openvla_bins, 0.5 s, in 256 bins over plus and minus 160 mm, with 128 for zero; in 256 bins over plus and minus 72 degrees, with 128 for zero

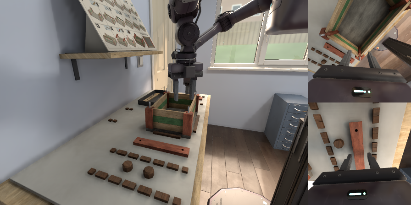R 225 -59 958, 3 94 34, 37 -33 87, 48. L 110 -21 528, 3 94 34, 98 -9 17, 50. Camera 323, -3 -94 -34

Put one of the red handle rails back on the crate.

128 128 128 128 128 128 111 105 138 104 127 95 116 115
